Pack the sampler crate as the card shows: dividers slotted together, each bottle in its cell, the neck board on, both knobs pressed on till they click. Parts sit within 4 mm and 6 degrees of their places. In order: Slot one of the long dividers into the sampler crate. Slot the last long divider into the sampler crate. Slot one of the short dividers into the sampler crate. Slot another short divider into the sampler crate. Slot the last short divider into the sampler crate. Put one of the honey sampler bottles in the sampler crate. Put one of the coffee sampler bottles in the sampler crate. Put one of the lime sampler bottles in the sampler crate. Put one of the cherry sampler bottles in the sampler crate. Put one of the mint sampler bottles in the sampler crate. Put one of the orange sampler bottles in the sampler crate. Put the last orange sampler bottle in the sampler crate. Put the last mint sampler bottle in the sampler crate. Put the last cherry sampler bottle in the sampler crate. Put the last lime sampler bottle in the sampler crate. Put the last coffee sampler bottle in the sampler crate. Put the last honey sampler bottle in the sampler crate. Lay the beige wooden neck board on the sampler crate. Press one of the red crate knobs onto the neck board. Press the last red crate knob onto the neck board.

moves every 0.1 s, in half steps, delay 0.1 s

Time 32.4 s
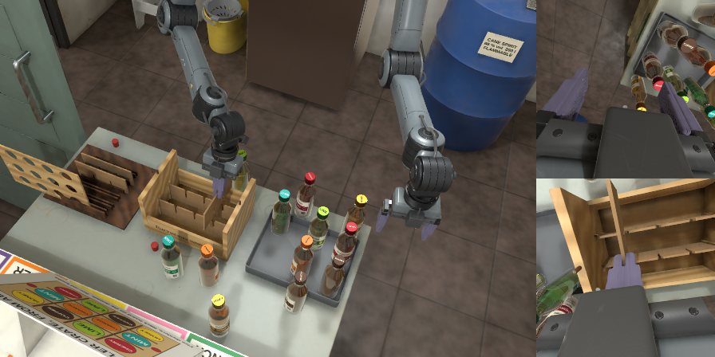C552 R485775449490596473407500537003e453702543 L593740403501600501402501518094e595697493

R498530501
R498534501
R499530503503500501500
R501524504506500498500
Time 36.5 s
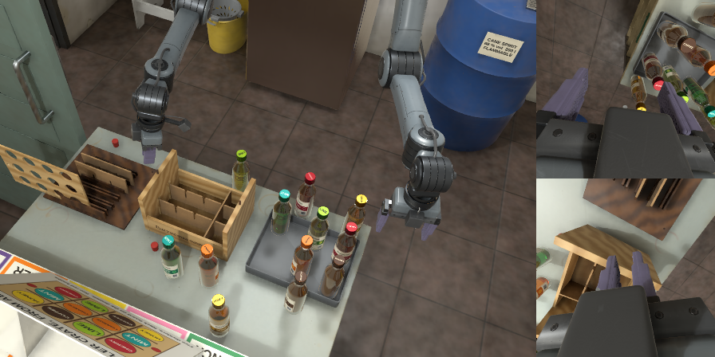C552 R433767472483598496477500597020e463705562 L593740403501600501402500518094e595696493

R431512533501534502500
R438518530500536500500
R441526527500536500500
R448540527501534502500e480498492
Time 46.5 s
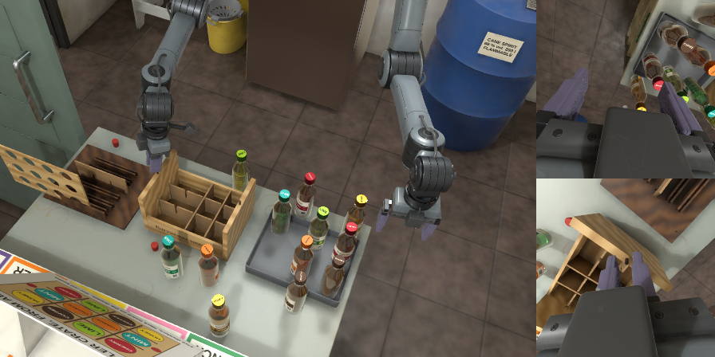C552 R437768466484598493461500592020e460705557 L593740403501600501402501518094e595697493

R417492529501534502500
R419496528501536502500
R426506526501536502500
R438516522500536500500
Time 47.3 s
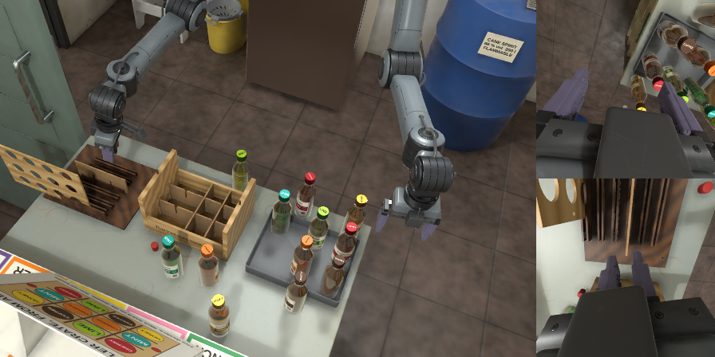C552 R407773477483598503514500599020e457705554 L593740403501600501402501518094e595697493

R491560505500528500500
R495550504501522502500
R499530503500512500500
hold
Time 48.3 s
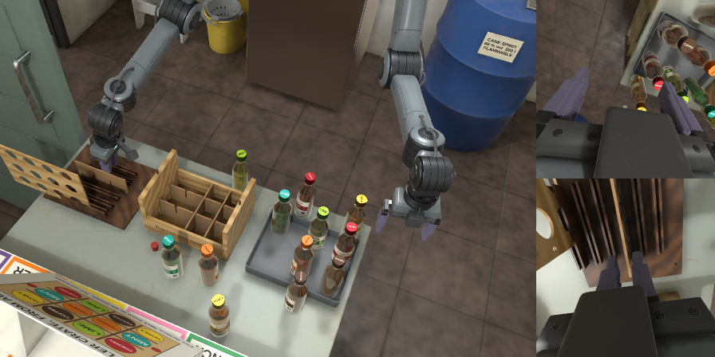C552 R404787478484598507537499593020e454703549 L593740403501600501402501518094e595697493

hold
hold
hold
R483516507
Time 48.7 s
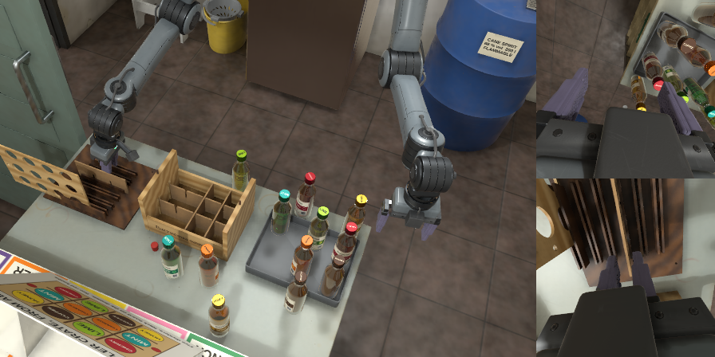C552 R404787478484598507537499593020e454703549 L593740403501600501402501518094e595697493

R464532513
R457538518
R463540516
R476540510
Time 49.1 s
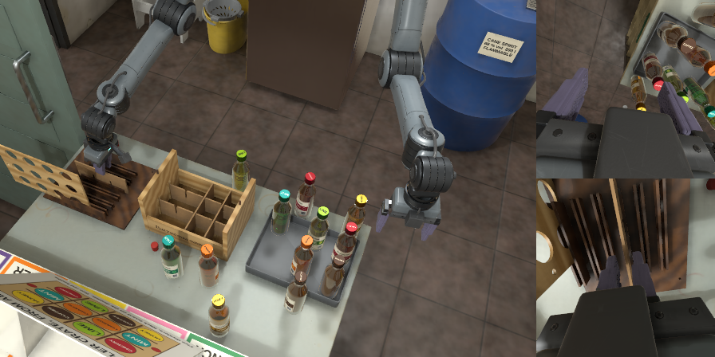C552 R397794481484598507537499593020e451702547 L593740403501600501402501518094e595697493

R489538506499500503500
R498522501
hold
hold
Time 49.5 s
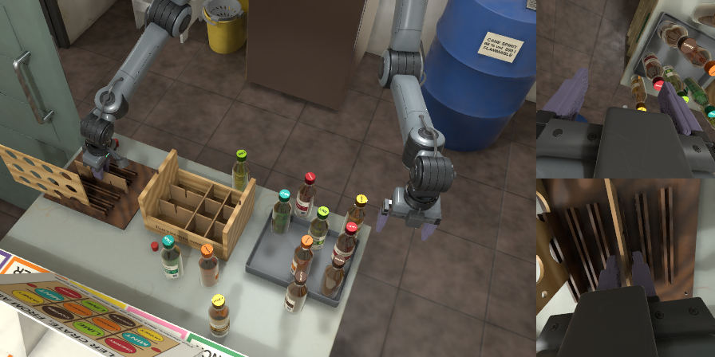C552 R395800482483598507537500593020e448701543 L593740403501600501402501518094e595697493

R500500500500500500480
hold
hold
hold
hold
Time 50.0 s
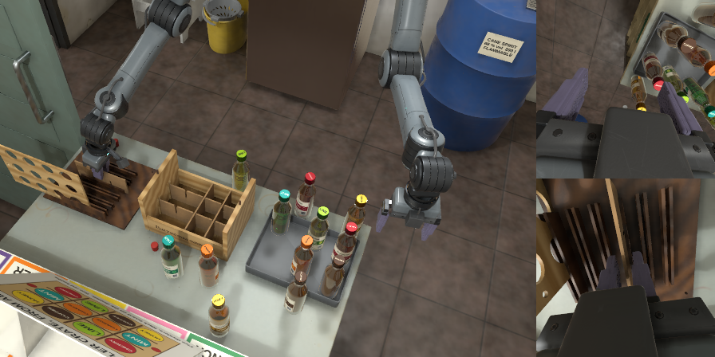C552 R395800482483598507537500593019e448701543 L593740403501600501402501518094e595697493

hold
hold
hold
R500496500
R500474500
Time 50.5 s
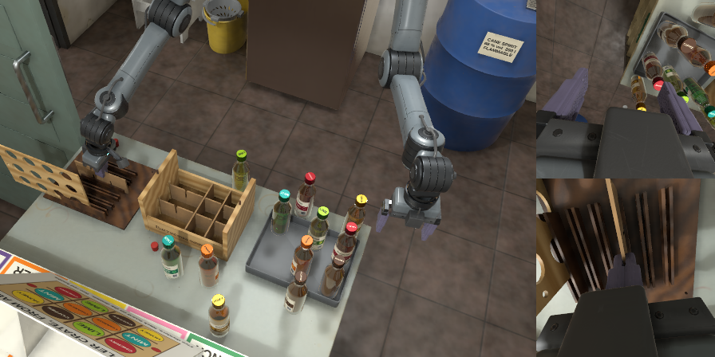C552 R395800482483598507537500593003e448701543 L593740403501600501402501518094e595697493

R498450501500498500500
R498432501500488500500
R501420497500476500500
R507416496501468502500
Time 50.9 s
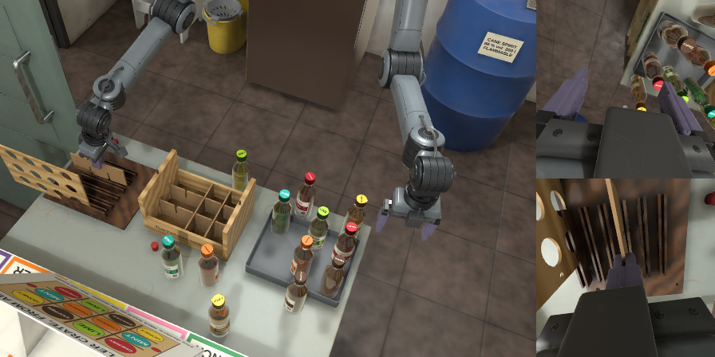C552 R395788482482598505531500595003e450702549 L593740403501600501402501518094e595697493

R513418494499466503500
R519424494499466503500
R524430490501464502500
R531436486501464502500
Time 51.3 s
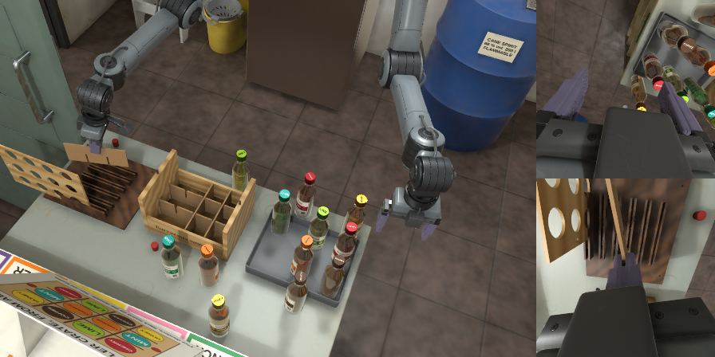C552 R398770480479598500505502600003e454704556 L593740403501600501402501518094e595697493

R537442484499464503500
R549452482498464501500
R557458480500464500500
R567466474501466502500
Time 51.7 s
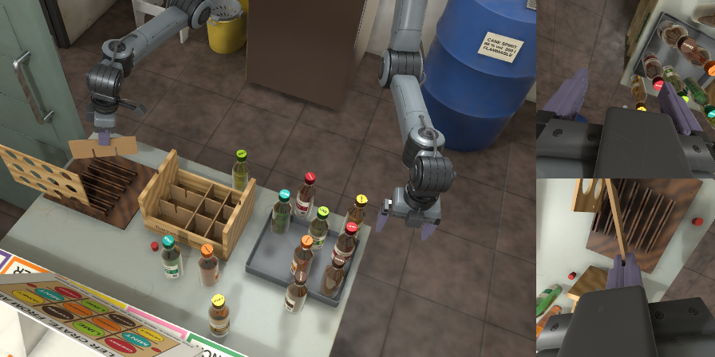C552 R407758477479598493477502597003e460705558 L593740403501600501402501518094e595697493

R575474472499466503500
R584484473499464503500
R590494471499464503500
R589504469499464503500
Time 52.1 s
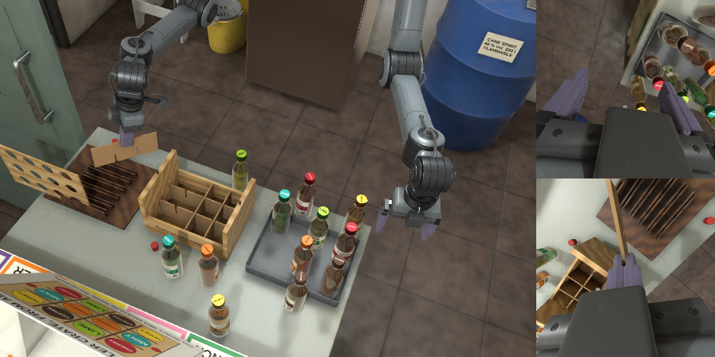C552 R427753470480597486449502586003e465705562 L593740403501600501402501518094e595697493

R583510471500464500500
R576516476500466500500e484498495
R570520476498466501500
R560530479499464503500
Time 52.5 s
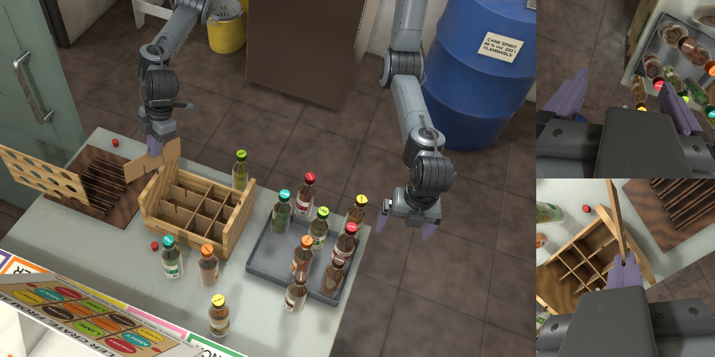C552 R443755465482597481430501572003e462705562 L593740403501600501402501518094e595697493

R559540481498464501500
R550554484498464501500
R539564485498466501500
R523564493499472503500
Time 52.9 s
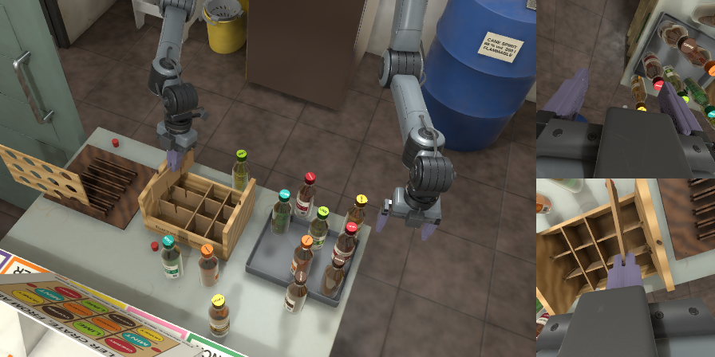C552 R455766461487596476413500550003e451703560 L593740403501600501402501518094e595697493

R510556497498478501500
R502532499500488500500
R500510500500496500500
hold
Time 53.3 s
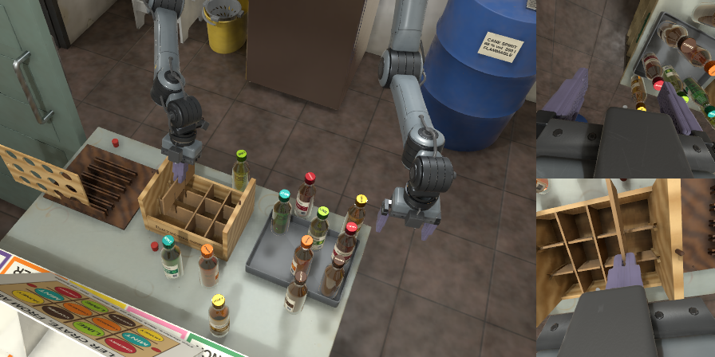C552 R457775460489596474407500537003e443700557 L593740403501600501402501518094e595697493

hold
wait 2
R498498501
hold
hold
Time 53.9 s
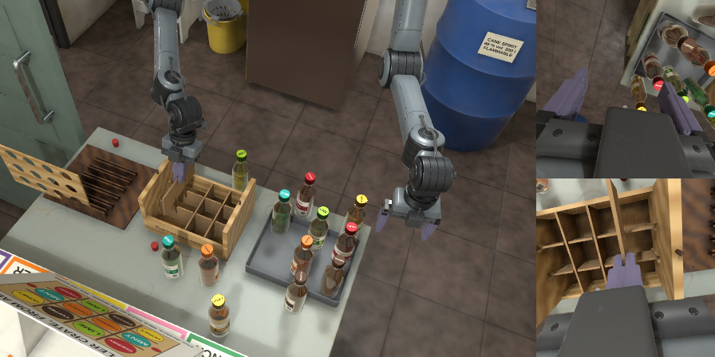C552 R457775460489596474407500537003e443700558 L593740403501600501402501518094e595697493

hold
R500514500
R500530500
R498534501
R498530501
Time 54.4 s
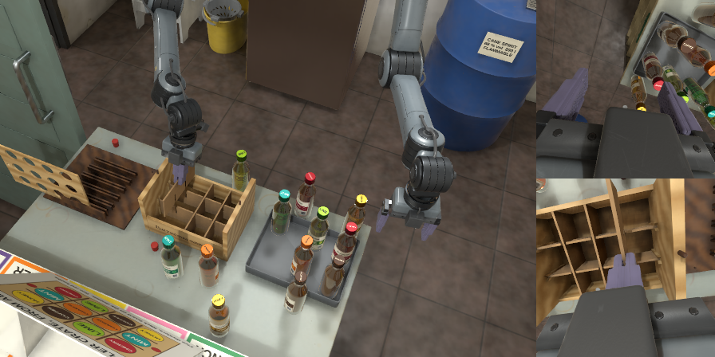C552 R457779460489596474407500537003e442700557 L593740403501600501402501518094e595697493

R501524502502500499500
R501516504508500498500
R499514498511500494500
R498518494515500493500
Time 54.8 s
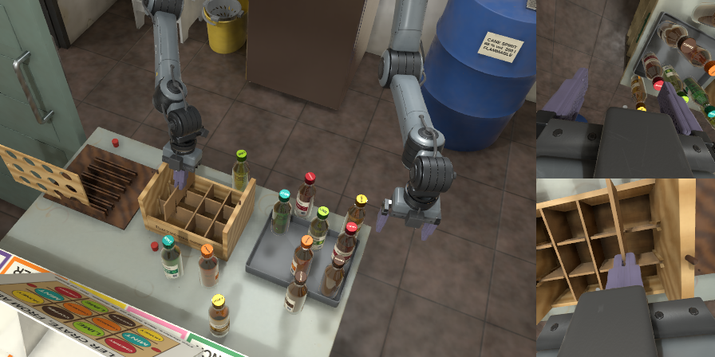C552 R457784461491597478407499537003e444701553 L593740403501600501402501518094e595697493

R499528496
R501544502
R501552502
R499552498e503500470
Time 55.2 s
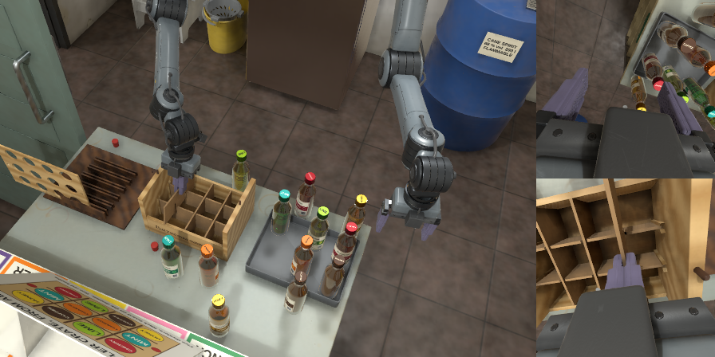C552 R457789460492598481407500537004e446701550 L593740403501600501402501518094e595696493

R498568501e502500468
R504500499500500500500
hold
R501502497
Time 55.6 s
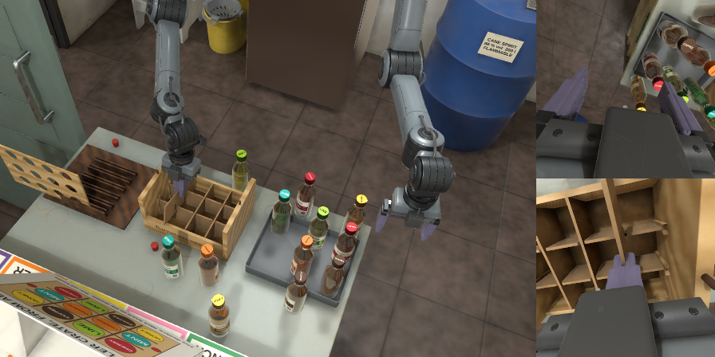C552 R457791460492598482407499537003e446701549 L593740403501600501402501518094e595697493

hold
hold
hold
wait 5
R499482498
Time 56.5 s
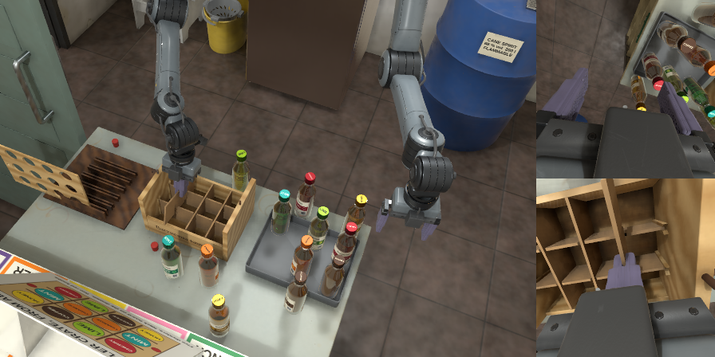C552 R457791460492598483407499537003e446701549 L593740403501600501402501518094e595696493

R499466498
R503462501507500496500
R502466506517500493500
R501466504518500492500
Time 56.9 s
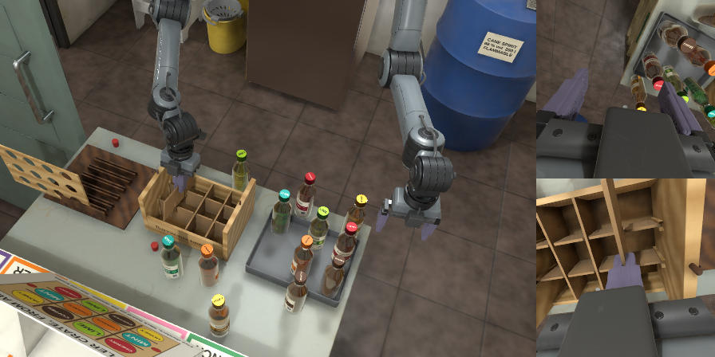C552 R457783460495599488407500537003e451702549 L593740403501600501402501518094e595697493

R502472506518500492500
R502484506
R501494502504500499500
hold
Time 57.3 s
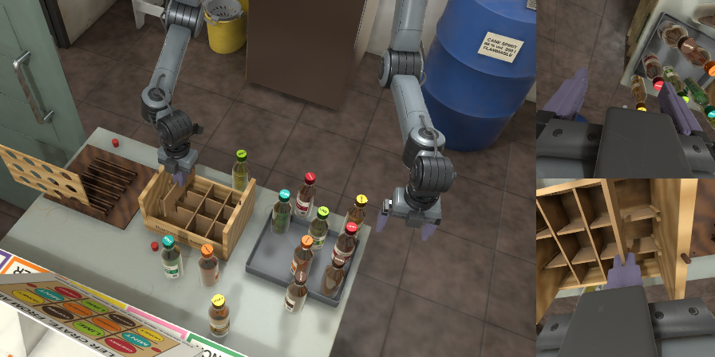C552 R457779461499600496407500537003e458704545 L593740403501600501402501518094e595696493

hold
hold
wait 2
R502504499
hold
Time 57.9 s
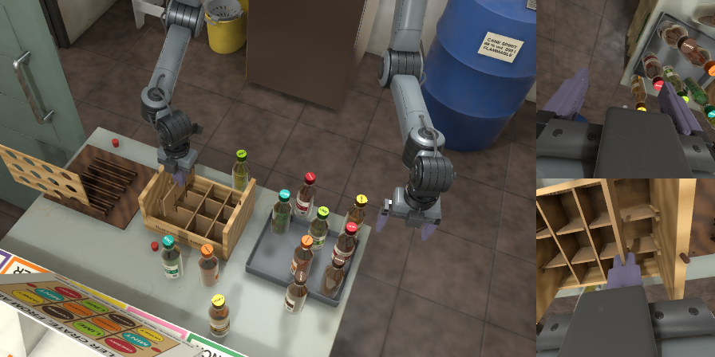C552 R457779461499600496407500537003e458704545 L593740403501600501402501518094e595696493

hold
hold
R500518500502500499500
R499534503504500499500
